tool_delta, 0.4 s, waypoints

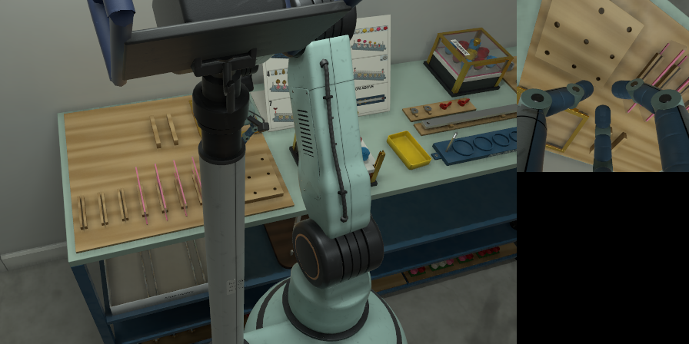R 1 872 854, 1 100 0, -95 1 -31, 23, tips 0 -20 147, 17 10 146, -17 10 146. Base. Camera 1030, 5 75 66, 100 -7 0

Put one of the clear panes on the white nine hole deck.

R511590548499500500501t500500500i501501500m499501500 B500500500
